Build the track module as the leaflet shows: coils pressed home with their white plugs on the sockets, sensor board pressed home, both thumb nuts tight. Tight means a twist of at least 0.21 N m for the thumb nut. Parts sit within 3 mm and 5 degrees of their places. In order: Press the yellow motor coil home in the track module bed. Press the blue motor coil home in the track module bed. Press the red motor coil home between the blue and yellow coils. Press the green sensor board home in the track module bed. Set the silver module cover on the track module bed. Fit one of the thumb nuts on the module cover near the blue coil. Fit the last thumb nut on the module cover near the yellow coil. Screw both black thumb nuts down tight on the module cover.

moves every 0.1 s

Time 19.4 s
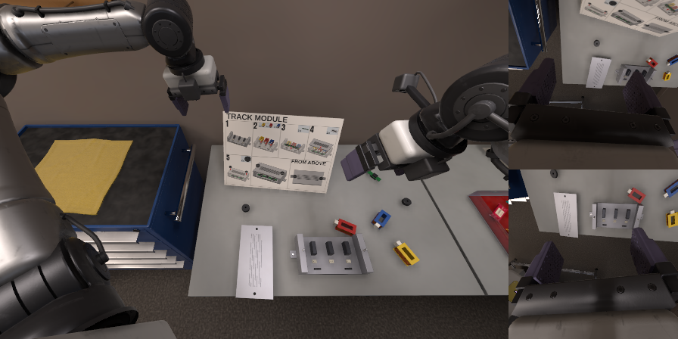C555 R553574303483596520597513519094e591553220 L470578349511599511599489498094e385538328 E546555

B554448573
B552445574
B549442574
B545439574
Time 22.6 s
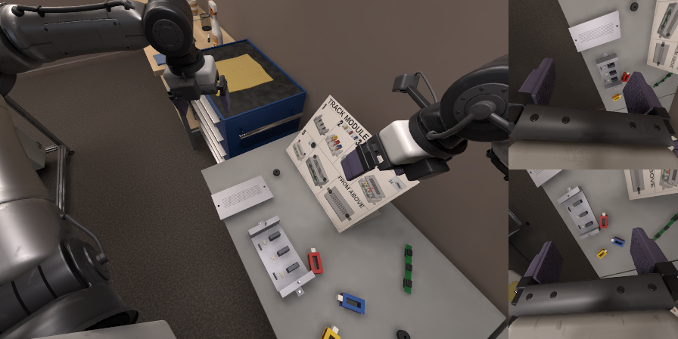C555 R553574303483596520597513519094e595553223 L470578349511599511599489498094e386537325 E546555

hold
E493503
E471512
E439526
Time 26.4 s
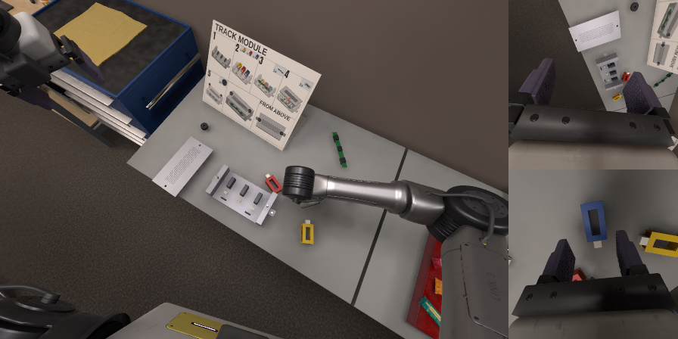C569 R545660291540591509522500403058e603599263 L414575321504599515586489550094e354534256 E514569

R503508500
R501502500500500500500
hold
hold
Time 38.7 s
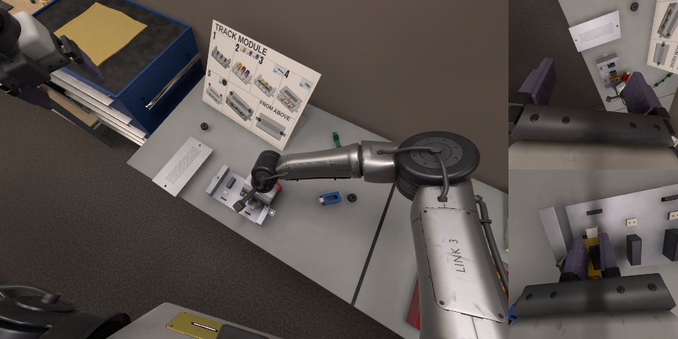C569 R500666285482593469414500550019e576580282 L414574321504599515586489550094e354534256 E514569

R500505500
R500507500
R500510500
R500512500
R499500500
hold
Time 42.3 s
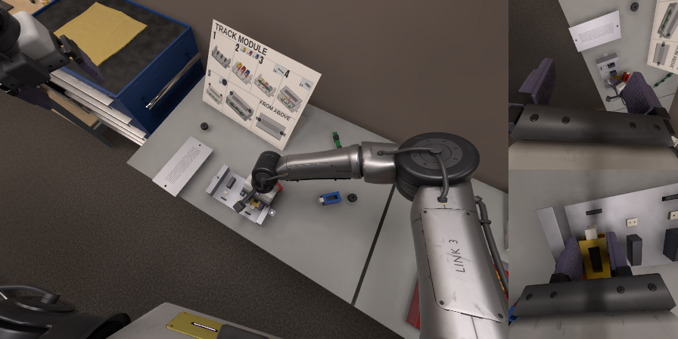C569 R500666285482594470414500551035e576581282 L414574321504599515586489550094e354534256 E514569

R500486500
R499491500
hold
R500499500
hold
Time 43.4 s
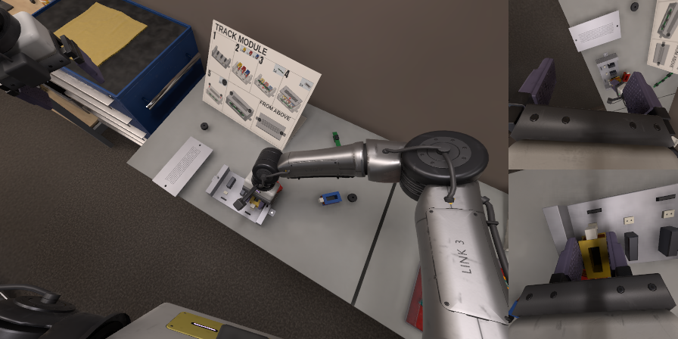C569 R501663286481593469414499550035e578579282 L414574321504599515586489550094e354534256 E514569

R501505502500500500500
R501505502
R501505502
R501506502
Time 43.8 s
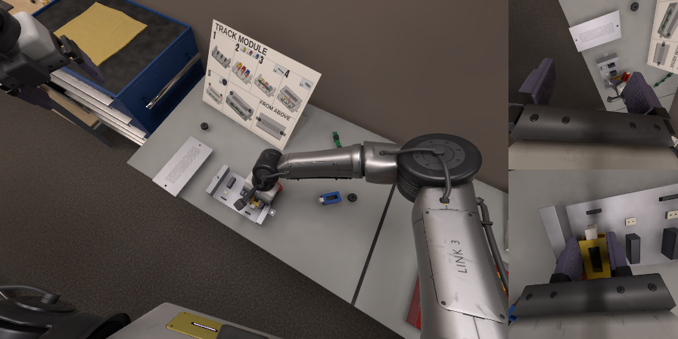C569 R501666286481593468414500550035e577581282 L414574321503599515586489550094e355534256 E514569

R501506502
R501506502
R501505502
R501505502
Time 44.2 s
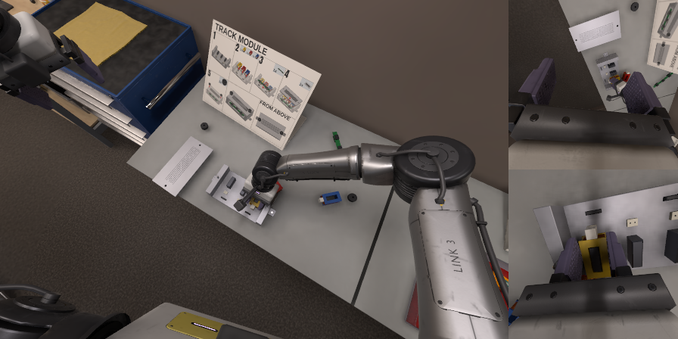C569 R500668286481593468414500551035e577583282 L414574321503599515586489550094e354534256 E514569

R501499501
hold
hold
hold
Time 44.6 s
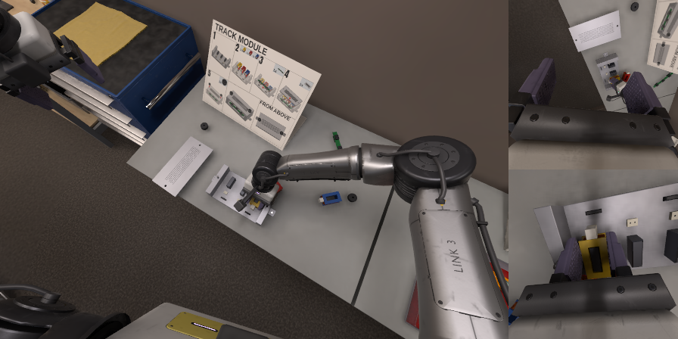C569 R501668285481593468414499550035e577583282 L414574321504599515586489550094e354534256 E514569

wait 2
R501500502
R501502502
R501503502
hold
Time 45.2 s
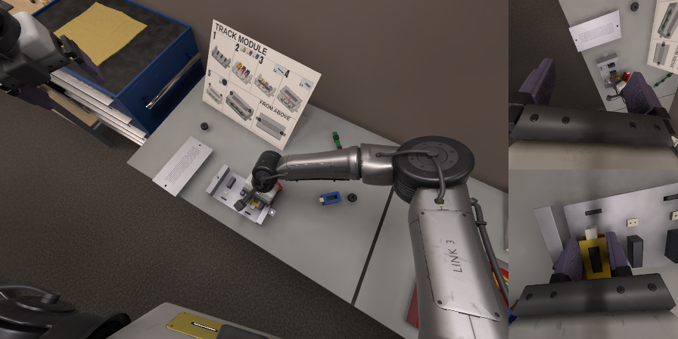C569 R500668286481593468414500551035e577583282 L414574321503599515586489550094e355534256 E514569

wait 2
R501502501
R501502500
R500502500500501500500
hold
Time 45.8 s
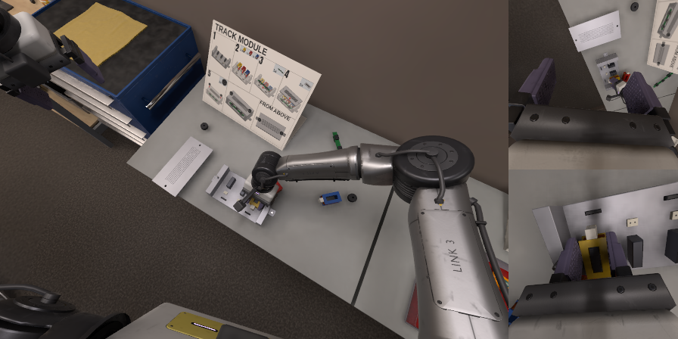C569 R500668285481593469414500551035e576583282 L414575321504599515586489550094e354534256 E514569

R501502500
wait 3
R501502499
hold
R500503499
R500503500
hold
R500502501
hold
R501502501
R502502502
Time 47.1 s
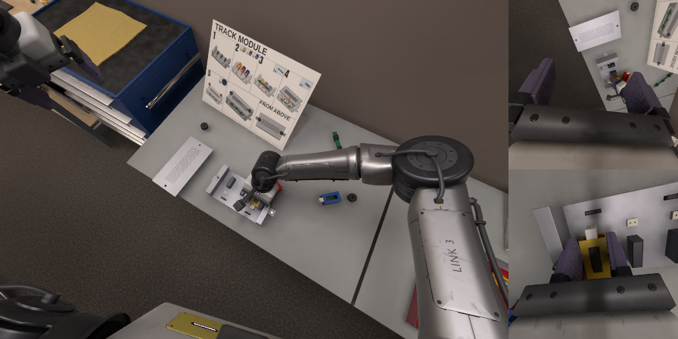C569 R500668286482593469414500551035e576583282 L414575321504599515586489550094e354534256 E514569

hold
R503502502
R503502501
R504502501
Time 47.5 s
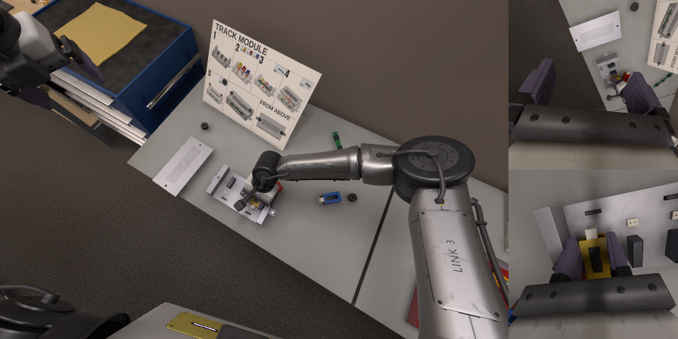C569 R501668286481593469414500551035e577583282 L413574321503599515586490550094e355534256 E514569

hold
R504502500
R504502499
hold
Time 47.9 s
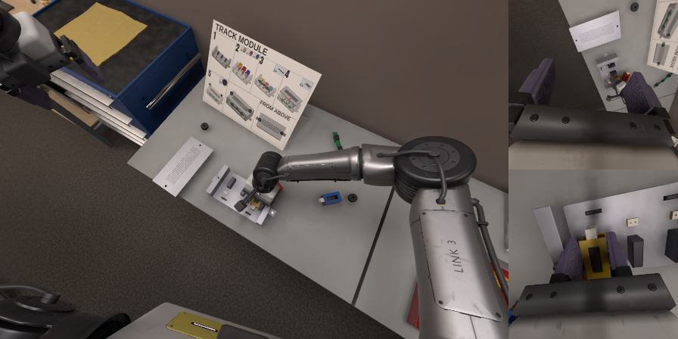C569 R501668285481593469414499551035e577583281 L413574321503599515586489550094e355534256 E514569

R503503499
R502503498
R501503498
hold
R500503498
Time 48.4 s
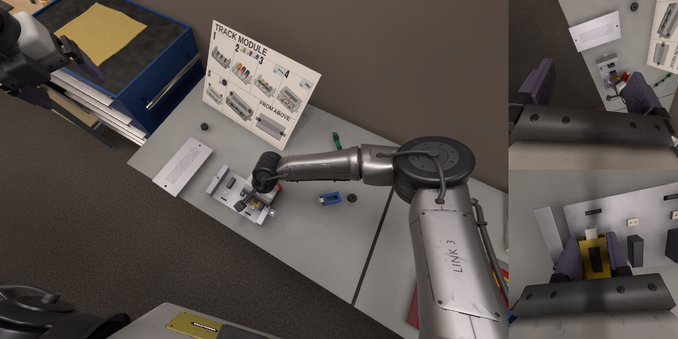C569 R501668285481593469414499551035e577583281 L414574321503599515586489550094e354534256 E514569

R499503498
R498503499
hold
R497503500
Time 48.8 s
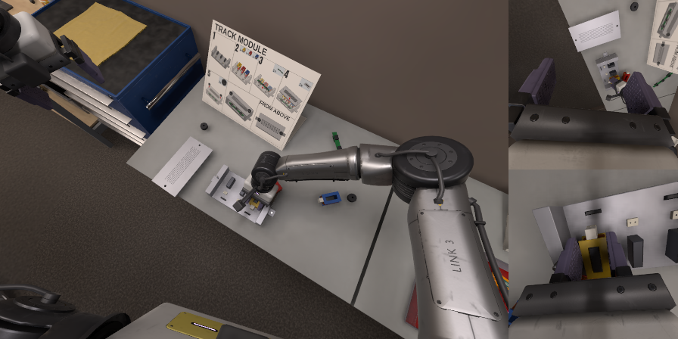C569 R500668285481593469414500551035e576583282 L414575321504599515586489550094e354534256 E514569

R497502501
hold
R498502502
R498502503
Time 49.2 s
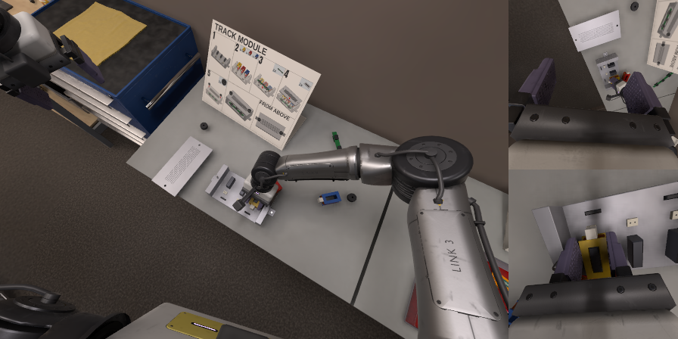C569 R500668286481593469414500551035e576583282 L414575321504599515586489550094e354534256 E514569

R498502504
hold
R500502505
R500501504
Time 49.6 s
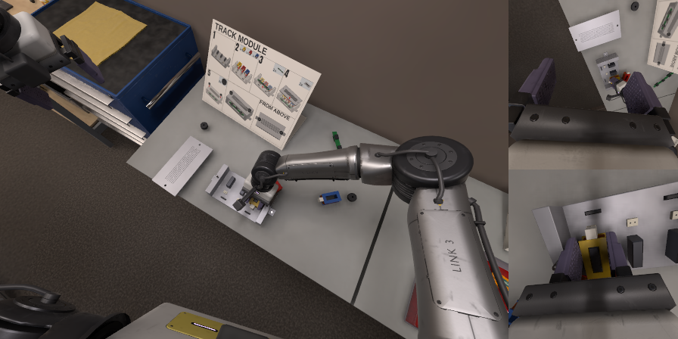C569 R500668286481593468414500551035e576583282 L414575320504599515586489551094e354534256 E514569

R501501502
R501501500
R501501499
R501501498
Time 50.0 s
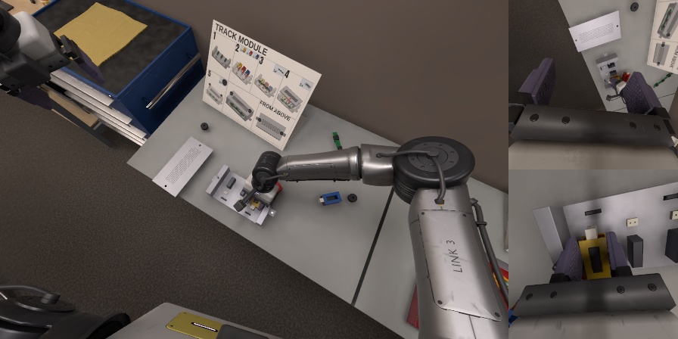C569 R501668285481593469414500551035e577583281 L414574321504599515586489550094e355534256 E514569

R501502498
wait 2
R501503498
R501503497500499500500
R502503497
R503503497
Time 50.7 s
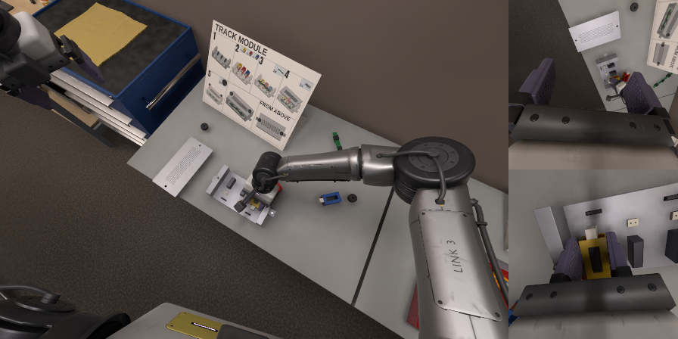C569 R501668285481593469414499551035e577583281 L414574321503599515586489550094e355534256 E514569

R503503496
R503503495
R504503494
R504503493
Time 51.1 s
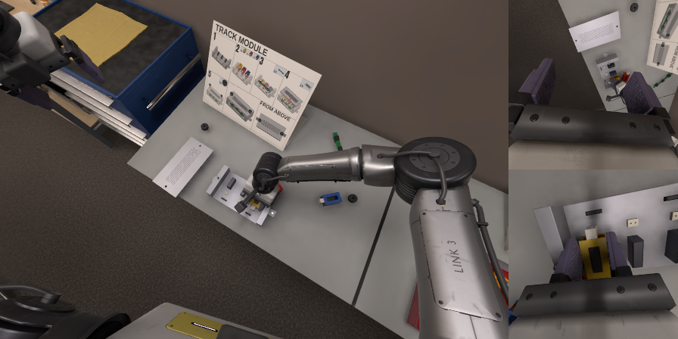C569 R501668285481593469414499551035e578583281 L413574321503599515586489550094e355534256 E514569

R504503492
R503504493
R502505495
R501505496
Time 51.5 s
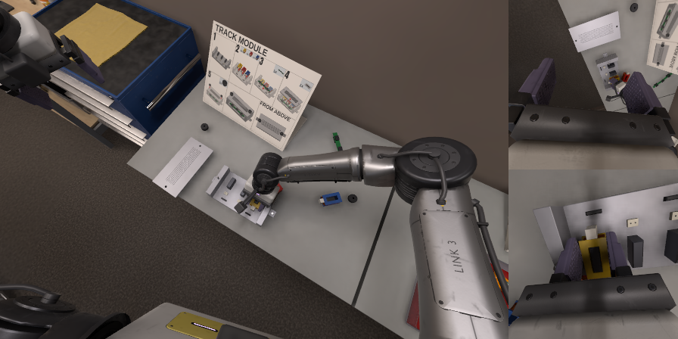C569 R501668285481593469414499551035e578583281 L414574321503599515586489550094e355534256 E514569

R501506496
hold
R501505497
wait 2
R501504497
R501503497500499499500
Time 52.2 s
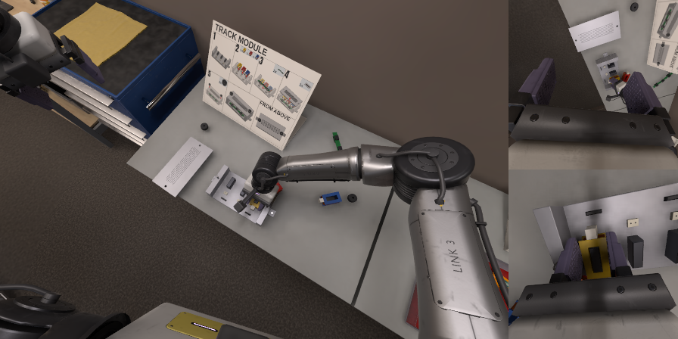C569 R500668285481593469414499551035e577583281 L414574321504599515586489550094e354534256 E514569

hold
hold
R501502497500500500500
R501501495
R501499494
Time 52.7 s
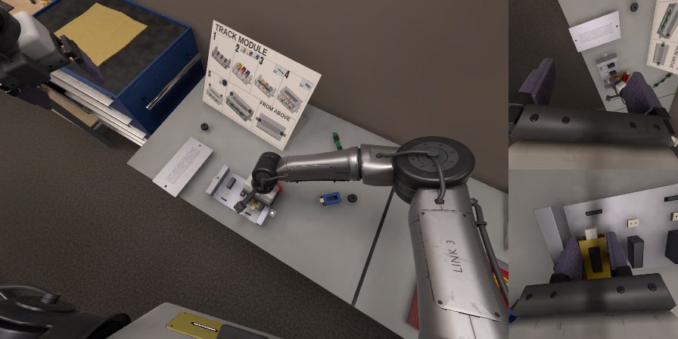C569 R501668285482593469414500550035e577583281 L414574321503599515586489550094e355534256 E514569

R501499492
R501501492
R501503492
R501505492
R501507492
R501506493
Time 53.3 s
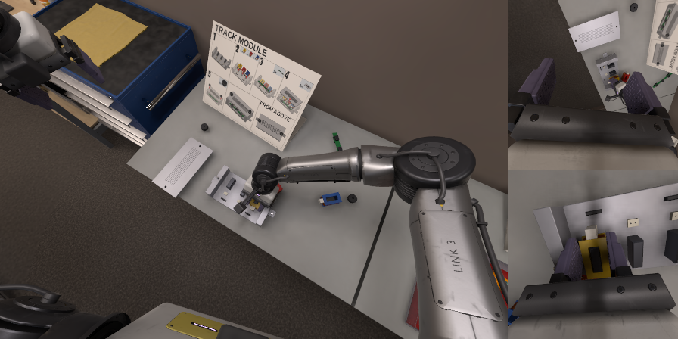C569 R500668285481593470414499551035e577583281 L414574321503599515586489550094e354534256 E514569

R500505494
R500505496
R500504497499500500500
R500504498
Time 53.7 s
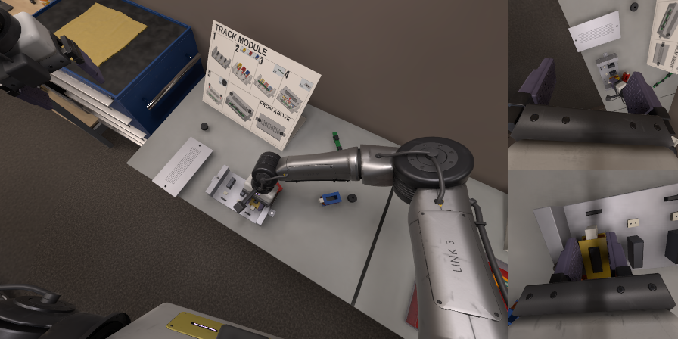C569 R500668285481593469414500550035e577583281 L414574321504599515586489550094e354534256 E514569

R500503499500501500500
hold
R499503498500500500500
hold
R498502498
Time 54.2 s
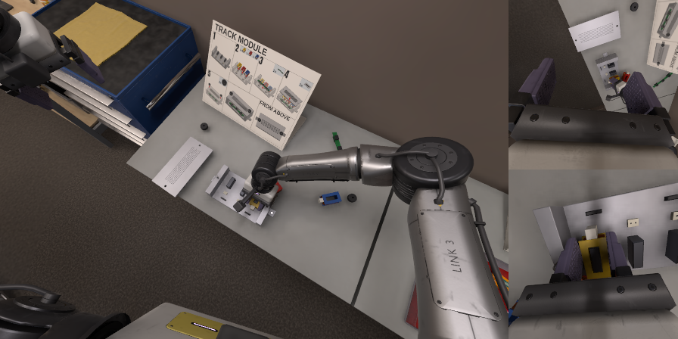C569 R500668285482593468414500551035e577583281 L414574321504599515586489550094e354534256 E514569

R497502498
R496503498
R495503498
R494502499
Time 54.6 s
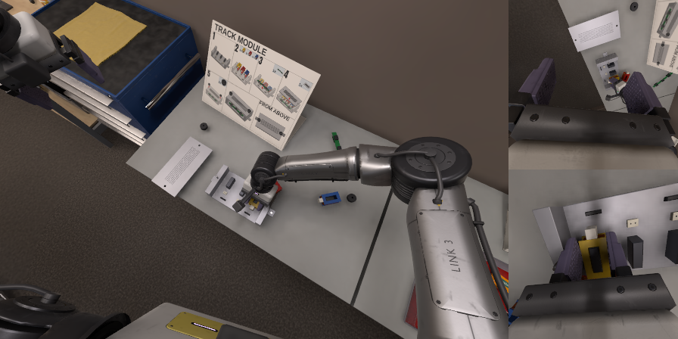C569 R500668285482593468414500551035e576583282 L414575321504599515586489550094e354534256 E514569

R493502499
R492502499
R492502500
R495502500
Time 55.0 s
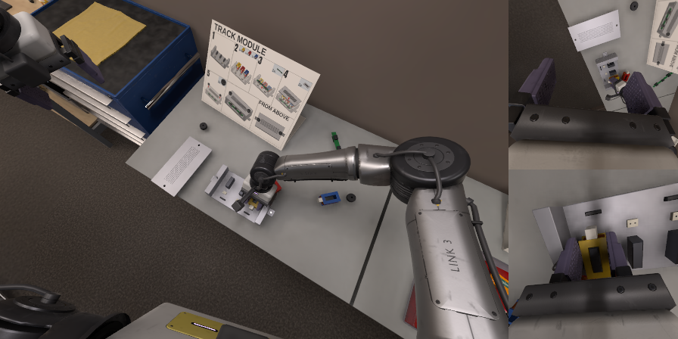C569 R500668285482593468414501551035e575584282 L414575321504599515586489550094e354534256 E514569

R496503500
R497503500
R498504499
R498503499
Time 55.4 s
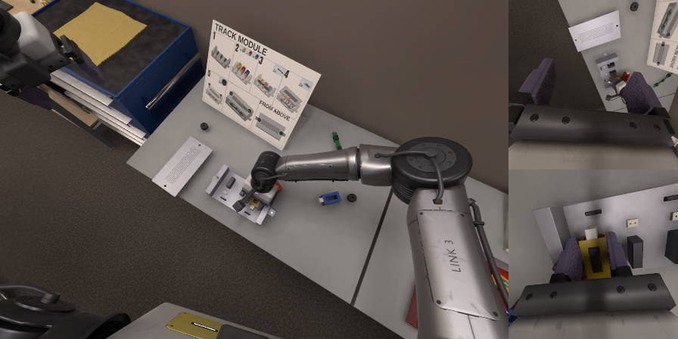C569 R500668285482593468414500551035e576583282 L414575321504599515586489550094e354534256 E514569

hold
R498502499
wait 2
R497501500
R496500501
R495499502
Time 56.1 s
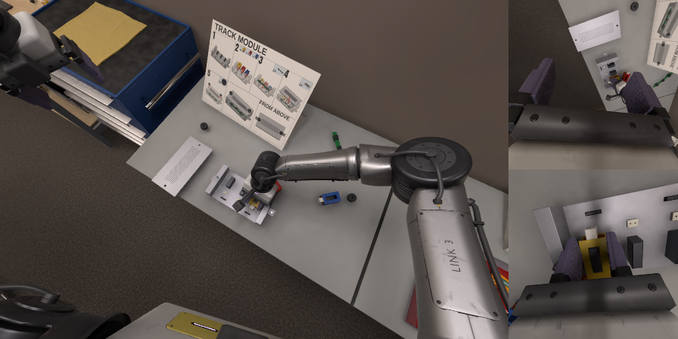C569 R500668285482593468414500551035e576583282 L414575321504599515586489550094e354534256 E514569

R494499503
R494500504
R493501505
R495501505501499500500
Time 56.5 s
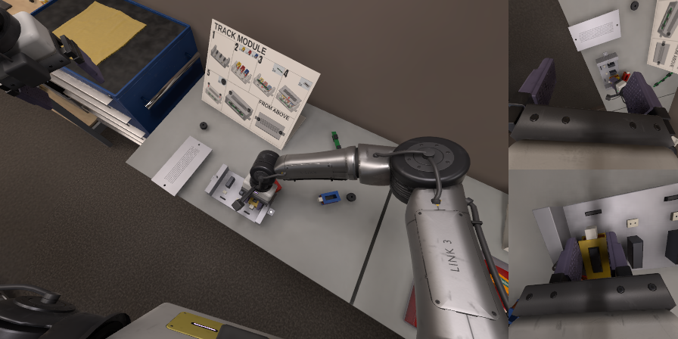C569 R500668286482593468414501551035e575584282 L414575320504599515586489551094e354534256 E514569

R496501504
R498500502
R500500500501501501500
R501501499501502501500
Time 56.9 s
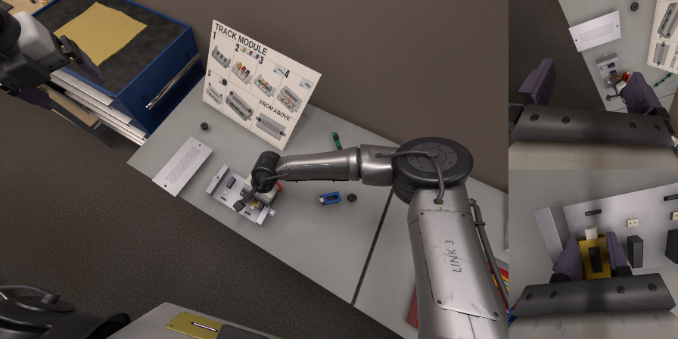C569 R500668285481593469414500552035e577583281 L414574321504599515586489550094e354534256 E514569

R501501498500503500500
R501501498500502500500
R501502497500501500500
R501503498500499500500
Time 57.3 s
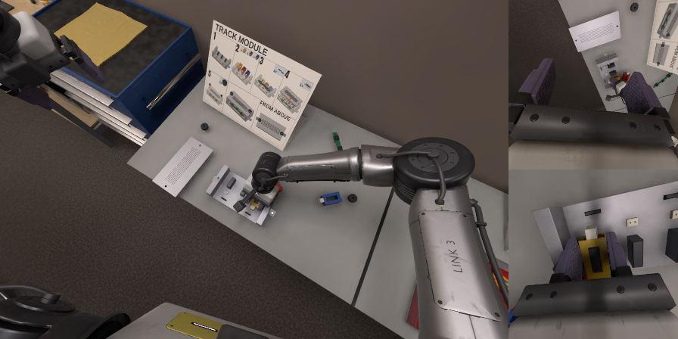C569 R500668285481593469415500552035e577583281 L414574321503599515586489550094e355534256 E514569

R501503498500497500500
R502503498500497500500
hold
R502503500
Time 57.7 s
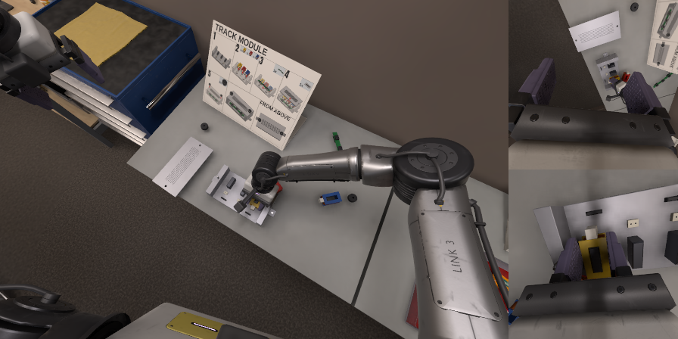C569 R501668285482593469413500550035e577584281 L414574321503599515586489550094e355534256 E514569

R503503500
R504503501
R505502501
R505502502
